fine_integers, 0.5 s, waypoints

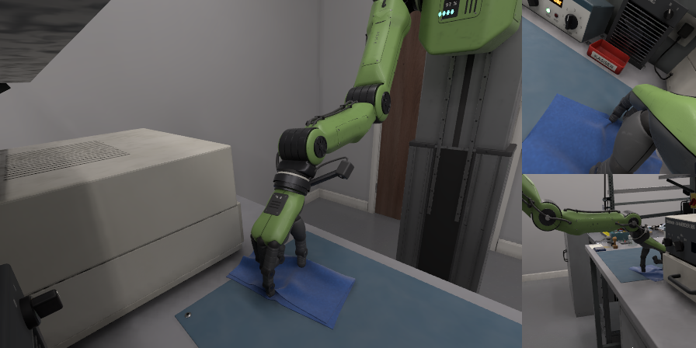R 651 -65 877, -3 10 -99, 100 7 -2, 47, tips 15 4 124, 15 89 125, 6 44 74, -10 40 66. Camera 915 188 1182, -63 -71 -32, -73 68 -7
65070,-6475,87741,-20829,-22339,-810,4714,1475,428,12431,1502,8932,12546,646,4353,7414,-1028,3981,6553

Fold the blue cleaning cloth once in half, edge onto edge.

64371,-6508,87544,-20794,-22315,-760,4670,1486,587,12458,1502,8821,12565,646,4358,7434,-1030,3974,6572
